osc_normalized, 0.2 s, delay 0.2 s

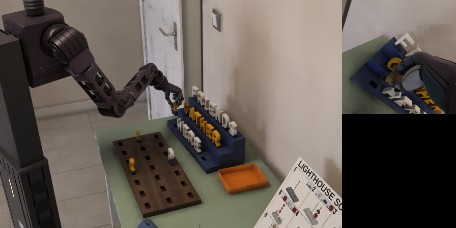R 557 -80 136, 1 -12 -99, 95 -30 5, 8, tips 13 26 104, 22 45 105, 5 48 105, -8 36 47, -18 35 43. Base. Camera -541 -1447 1063, 54 69 -48, 77 -64 -4

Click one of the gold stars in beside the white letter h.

[0.002, 0.004, -0.109, 0.000, 0.000, 0.000, 1.00, 0.000, 0.000, 0.000, 0.000, 0.000, 0.000, 0.000, 0.000, 0.000, 0.000, 0.000, 0.000, 0.000, 0.000, 0.000, 0.000, 0.000, 0.000]
